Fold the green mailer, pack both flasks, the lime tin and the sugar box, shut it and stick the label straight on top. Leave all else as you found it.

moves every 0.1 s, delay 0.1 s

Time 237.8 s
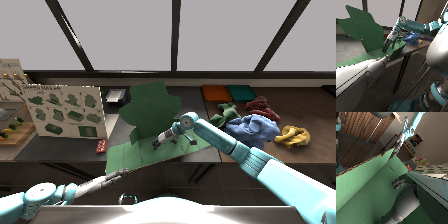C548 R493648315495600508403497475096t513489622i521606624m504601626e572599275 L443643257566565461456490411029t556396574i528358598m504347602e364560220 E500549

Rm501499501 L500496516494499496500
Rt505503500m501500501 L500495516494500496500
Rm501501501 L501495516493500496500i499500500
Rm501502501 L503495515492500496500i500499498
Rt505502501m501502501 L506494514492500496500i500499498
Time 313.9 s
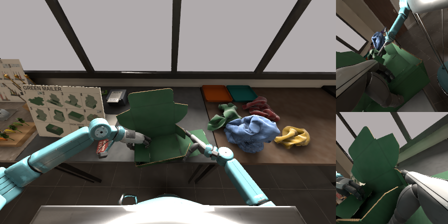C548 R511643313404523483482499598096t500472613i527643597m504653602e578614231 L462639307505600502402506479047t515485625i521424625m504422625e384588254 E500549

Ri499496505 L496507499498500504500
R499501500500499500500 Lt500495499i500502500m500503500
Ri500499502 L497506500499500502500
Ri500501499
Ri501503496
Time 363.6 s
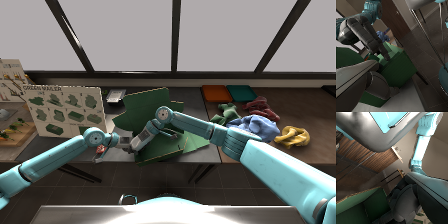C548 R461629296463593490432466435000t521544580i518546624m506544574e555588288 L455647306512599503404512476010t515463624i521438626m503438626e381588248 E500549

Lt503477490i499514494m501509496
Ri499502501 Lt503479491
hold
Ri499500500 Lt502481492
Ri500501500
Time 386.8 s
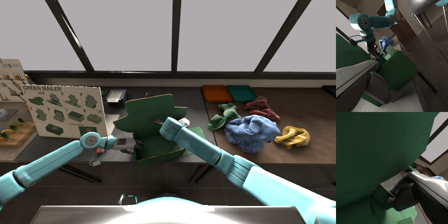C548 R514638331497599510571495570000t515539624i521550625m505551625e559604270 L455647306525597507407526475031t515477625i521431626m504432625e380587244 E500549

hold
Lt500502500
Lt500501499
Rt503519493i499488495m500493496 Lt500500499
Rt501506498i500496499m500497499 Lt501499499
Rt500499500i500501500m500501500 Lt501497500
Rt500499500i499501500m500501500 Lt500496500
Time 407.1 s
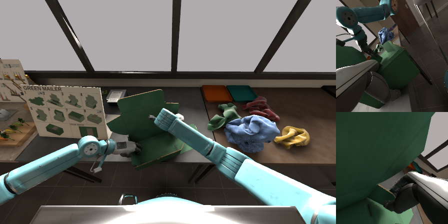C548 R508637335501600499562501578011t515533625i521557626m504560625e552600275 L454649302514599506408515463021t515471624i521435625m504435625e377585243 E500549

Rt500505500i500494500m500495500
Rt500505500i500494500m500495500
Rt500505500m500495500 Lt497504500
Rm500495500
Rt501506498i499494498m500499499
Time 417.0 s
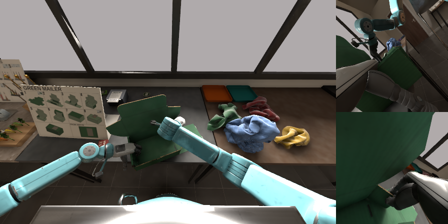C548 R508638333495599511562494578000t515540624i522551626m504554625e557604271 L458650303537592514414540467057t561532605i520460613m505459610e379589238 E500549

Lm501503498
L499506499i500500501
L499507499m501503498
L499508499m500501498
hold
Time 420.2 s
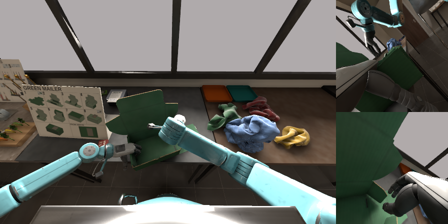C548 R506624324495599511541492591026t515526624i521568626m504567625e563603272 L458650303538591515415540467053t561532605i520464609m506464604e380589237 E500549

R491500492501482499500 Li500501498
R492499492501482498500 Li500502498
R491499492501482499500e514496503
R491499492501482499500
R492500493501482499500
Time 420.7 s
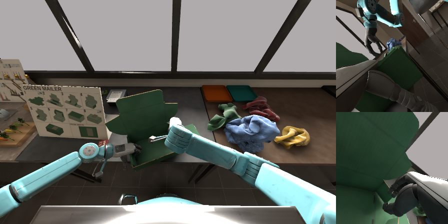C548 R502624320494599512512489599026t515526624i521567626m504567625e569602272 L458650303538591515415541467053t561532605i520465608m506464604e380589237 E500549

R492499493501482499500
R492499492501482499500
R492500492501482499500
R491500493501482499500
R491500494501482499500
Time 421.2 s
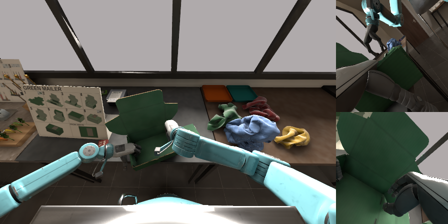C548 R497623315492599512479487597026t515526624i521567626m504567625e575600273 L458650303538591515415541467052t561532605i520465608m506464604e380589237 E500549

R491500493501482499500
R492500492501482499500e512490506
R492500492501482499500
R492500493501482499500
R491500493501482499500
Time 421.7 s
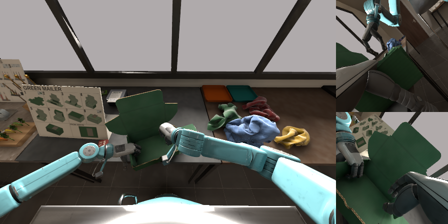C548 R493623311491599512448485584026t515526624i521567626m504567625e581596275 L458650303538591515415541467052t561532605i520465608m506464604e380589237 E500549

R491499494501482499500
R491499493501482499500
R491500493501482499500
R491501493500482499500
R491500494501482499500
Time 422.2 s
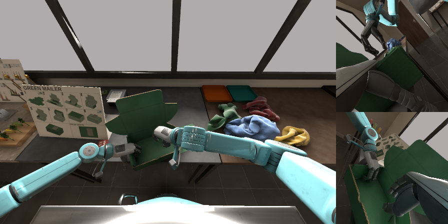C548 R488623307489599511423485562026t515526624i521567626m504567625e584591279 L458650303538591515415540467052t561532605i520465608m506465603e380589237 E500549

R492500493501482499500
R493500493501483499500
R495500496500490499500
hold
hold
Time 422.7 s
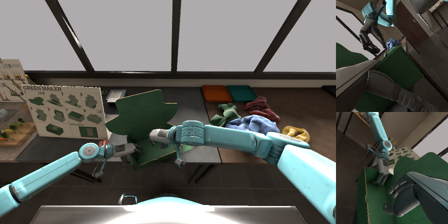C548 R485623303489599509410486540026t515526624i521567626m504567625e584586283 L458650303538591515415540467052t561532605i520465608m506465603e380589237 E500549

R500500501500500500500
R499500499500499500500t500502500i500496499m500498500
R495501491501494501500t500504500i500494499m500495500
R491501481502489502500i500494500
R490502476502487502500t500503500m500495500
R490503476502486502500t500503500i500496500m500495500
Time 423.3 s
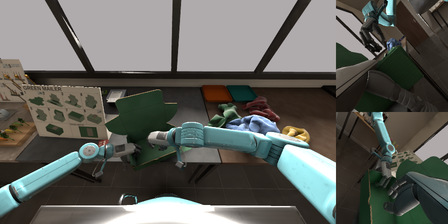C548 R483623298486599510406484530018t515529624i521562625m504563625e584587283 L458650303538591515415540467052t561532605i520465608m506465603e380589237 E500549

R490502476502486502500t500503500i500495500m500495500e498498503
R490501476502487502500t500503500i500495500m500495500
R490502477502487502500t500503500i500495500m500495500
R491504478502486502500t500503500i500494500m500495500
R490506480503486503500t500504500i500494500m500495500
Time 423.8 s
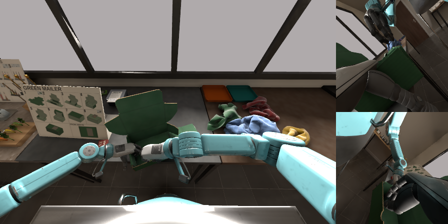C548 R478624286481598510402480508008t516533624i521556626m504556625e583587284 L458650303538592514415540467052t561532605i520465607m506465603e380589237 E500549

R489509482503487503500m500496500
R488514485504488503500t499504500
R488518490505489503500t499504500
R487522495503493502500
R488522499502496501500t500504500
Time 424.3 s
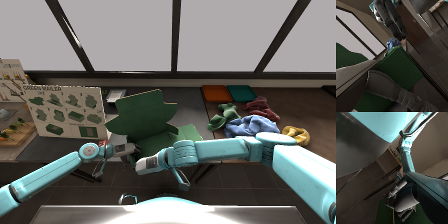C548 R472630278473596512405475484000t515538624i521550626m504551625e579588284 L458650303538592514415540467052t561532605i520466607m506465603e380589238 E500549

R492514501t500505500
R498505501t501507498i499495498m500497499
Rt502517493i498488495m500494497
Rt503521490i498485493m501493496
Rt504529485i498480489m501491495
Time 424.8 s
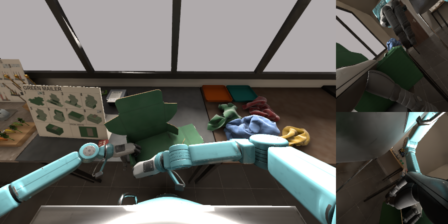C548 R469635277472595512405475480000t515542624i521550626m504549625e576590283 L458650303538592514415540467051t561532605i520466607m506465603e380589238 E500549

R499500502t505528485i499479489
R499500504
R498500505
R498500505t505526486
R498500505
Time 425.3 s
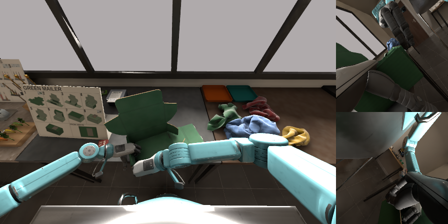C548 R468635279472595512405475480000t514545622i521549625m504548624e576589284 L458650303538592514415540467051t561532605i520466607m506465602e380589238 E500549

R498500505
R498500505
R498500505
R498500505
R499500505
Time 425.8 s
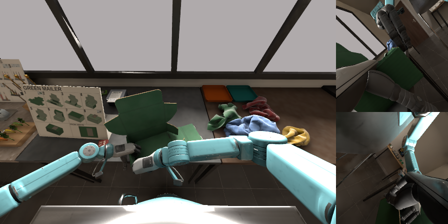C548 R467635281472595512405475480000t514545622i521549625m504548624e575588286 L458650303537592514415540467051t561532605i520466607m506465602e380589238 E500549

R499500504
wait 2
L500508499
L500509499
L500510500
L500511500
L500512499
hold
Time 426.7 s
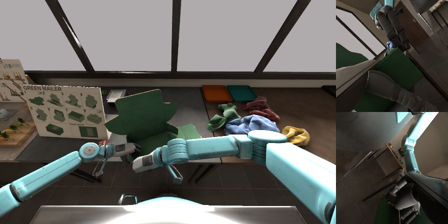C548 R467635282472595513405475480000t514545622i521549625m504548624e575588286 L458650304537592515415540467051t561532605i520466607m506466602e380589238 E500549

hold
R505494496499501500500t505522489i498483491m500494496
R511488492498503499500t503506496i499498497m500506500
R514481495496506498500t502486501i501513501m499519503
R514478502495509497500t501479502i500516501m500516501
R513482509495512497500t501480503i500513501m500514501
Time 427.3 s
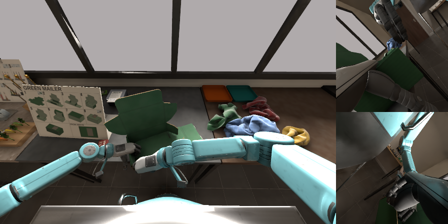C548 R472629280474596511404476487002t515541622i521556625m504559626e578588285 L458650304537592514415540467051t561532605i520466607m506466602e380589238 E500549

R513489514496514497500i500511500m501508499 L500512498
R512494518497516498500
R511496520497517498500
R511498520497517498500
R511498521497517499500
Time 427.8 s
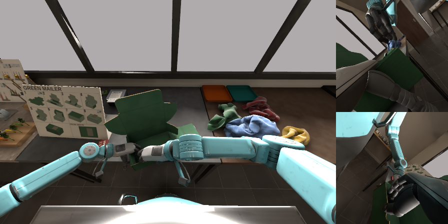C548 R479624288481598510403480515031t515524625i521570625m504570625e583589282 L458650304537592514415540467051t561532605i520466607m506466602e380589238 E500549

R512498521498517499500e505501495
R512498521498517498500
R512499521497517498500
R511499521497517498500
R511499520497517498500
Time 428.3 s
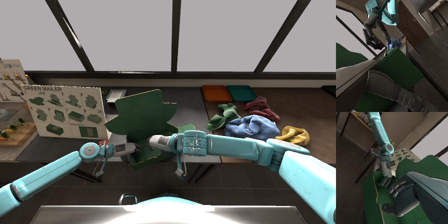C548 R486623298487599510412484546031t515524625i521570625m504570625e585590279 L458651304537592514415540467051t561532605i520466607m506466602e380589238 E500549

R511499519498517498500
R512498519498517498500
R512497520497517498500
R513496520497517498500
R512497519498516499500
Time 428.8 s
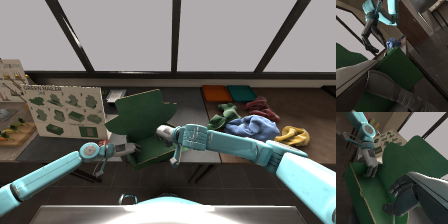C548 R493622309493599508433490573031t515524625i521570625m504570625e584592278 L458651304537592514414540467051t561532605i520466607m506466602e380589238 E500549

R507499512499510499500
R502500505
hold
hold
hold
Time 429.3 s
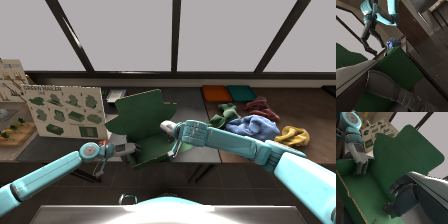C548 R495621312495600507439491579031t515524625i521570625m504570625e583592278 L458651304537592514414540467051t561532605i520466607m506466602e380589238 E500549

hold
R499501502
R498501502
hold
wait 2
R501500505499507500500
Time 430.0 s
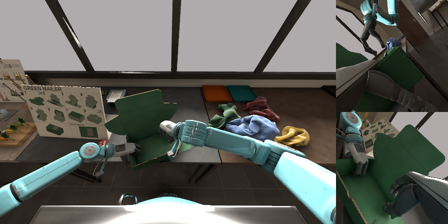C548 R495622312495600507439491579031t515524625i521570625m504570625e583592279 L458651304537592514414540467051t561532605i520466607m506466601e380589238 E500549

R503500509498514500500
R504501510498516499500
R504501510498516499500e488503503
R503501510499517499500 L500511499
R503501510499517499500
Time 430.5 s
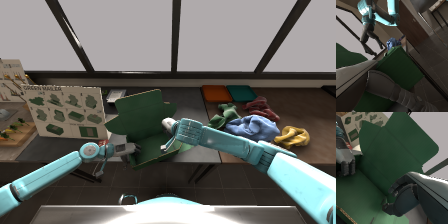C548 R497621316497600505460494592031t515524625i521570625m504570625e579594279 L458650304537592514414540467051t561532605i520466607m506466601e380589238 E500549

R503501509498516499500 Lm500503496
R503501509498516499500 L500511498
R503501509499516499500 Lm501503495
R502502509499516499500
R503502509498516499500 L499511498
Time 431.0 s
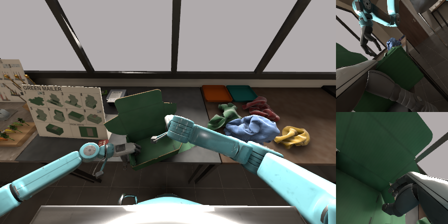C548 R499622321500600503489497599031t515524625i521570625m504570625e571596279 L458650304537592514414540467051t561532605i520466607m506467601e380589238 E500549

R503501509498516499500
R503500509499516499500e486498504
R503500509499516499500
R503501510498517499500 L500510498
R504501510498517499500
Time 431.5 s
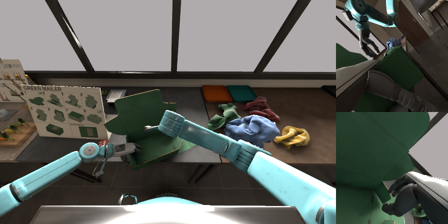C548 R501622325501600500519500598031t515524625i521570625m504570625e563596280 L457650304537592515414540467051t561532605i520466607m506466601e380589238 E500549

R503501510499516499500
R503501510499516499500e487495506
R502501510498516500500e495481519 Lm500503496
R502502511498515500500e506464532
R505509514499510499500e508469525
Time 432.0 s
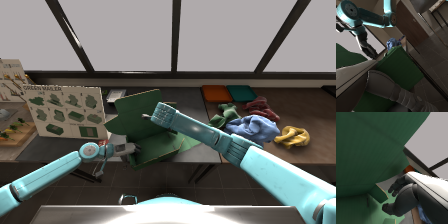C548 R502622330501600496547503588031t515524625i521570625m504570625e557593284 L458650304537592514415540467051t561532605i520466607m506467600e380589238 E500549

R505517515
R504522514
R503523513 L499510498
R501524510 L499509498
R499524505
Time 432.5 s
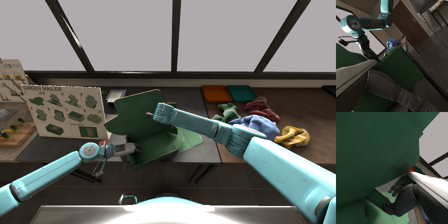C548 R505632337502600495553503585031t515524625i521570625m504570625e558586290 L457650303537592514414540467051t561532605i520466607m506467600e380589238 E500549

R499515502
hold
R499501501 L500509499
hold
Rt500505500i500497500m500498500
Rt500507500i500495500m500496500
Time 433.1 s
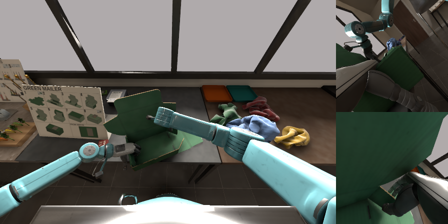C548 R504637338502600496552503585030t515524625i521570625m504570625e557588288 L457650303537592514414540467050t561532605i520466607m506467600e380589238 E500549

Ri500495500m500496500
Rt500506500i500495500m500496500
Rt500505500i500495500m500496500
Rt500505500i500494500m500496500
Rt500505500i500494500m500496500
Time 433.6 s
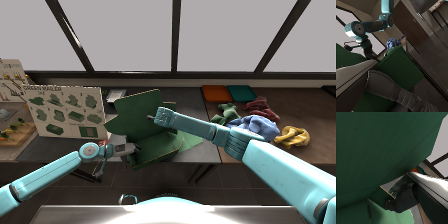C548 R504637337502600496552503585014t515534625i521562626m504563625e557588288 L457650303537592514415540467050t561532605i520466607m506467600e380589238 E500549

Rt500505500i500494500m500495500
Rt500505500i500494500
Rt500505499i500494499m500495500
Rt499506499i500494499m500495500
Rt499502500i500497500m500495500
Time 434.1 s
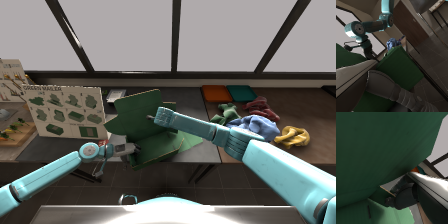C548 R504637337502600496552503585001t515539625i522554625m504557625e557588288 L457650303537592514415540467050t561532605i520466607m506467600e380589238 E500549

Rt500506498i499497499m500499499
Rt502516494i499491496m500497498
Rt503525489i498486493m500495496
Rt503526488i498484492m500492496
hold
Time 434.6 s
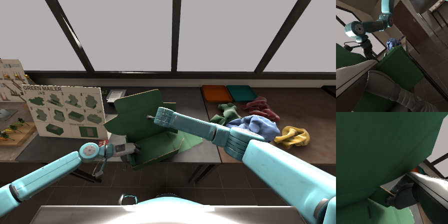C548 R504637337502600496552503585000t515541624i520552625m504557625e557588288 L458650303537592514415540467050t561532605i520466607m506467600e380589238 E500549

Ri500484492
Rt506525489i503483493
hold
hold
hold
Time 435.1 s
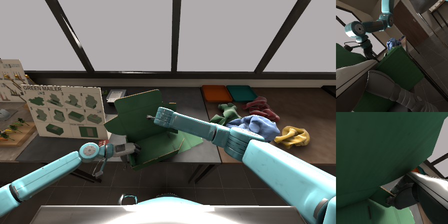C548 R504637337502600496552503585000t513541624i518552625m504556625e557588288 L458650303537592514415540467050t561532605i520466607m506467600e380589238 E500549

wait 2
R500501499501500500500
R501502498503500501500
R501503497503500502500
R501503497503500501500
R501503497503500501500
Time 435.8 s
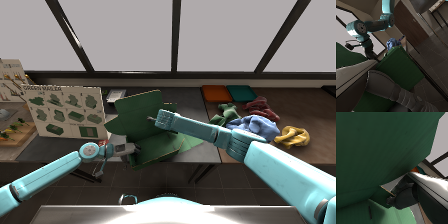C548 R504638337500600500552500585000t513541624i518552625m504556625e559589287 L457650303537592514414540467050t561532605i520466607m506467600e380589238 E500549

R501502497503500501500
R501503498503501501500e505501499
R501503498503501501500
R501503498503500501500
R502504497503500501500
